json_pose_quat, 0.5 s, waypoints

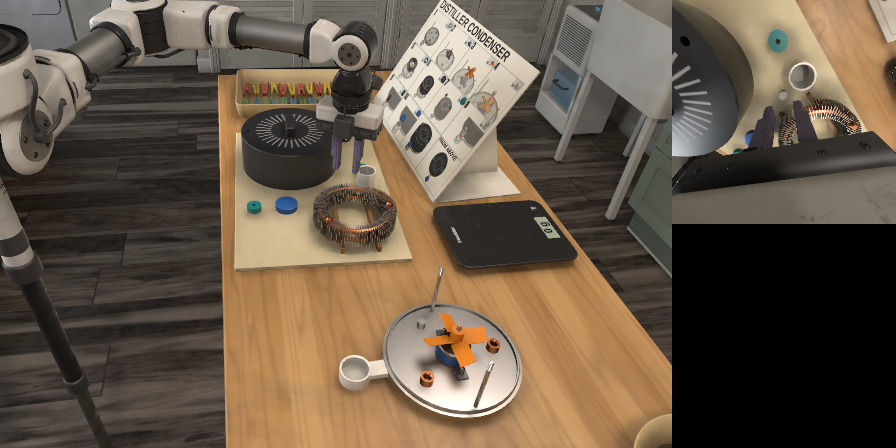R 710 234 78, 0 0 -100, 91 -42 0, 26. Base. Camera 560 -615 632, 12 77 -63, 99 -12 5
{"arm": {"position": [0.710, 0.234, 0.078], "rotation": [0.002, 0.843, 0.538, 0.001], "gripper": 0.026}, "base": [0.000, 0.000, 0.000]}

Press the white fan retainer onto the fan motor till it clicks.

{"arm": {"position": [0.711, 0.236, 0.046], "rotation": [0.001, 0.861, 0.509, 0.001]}}
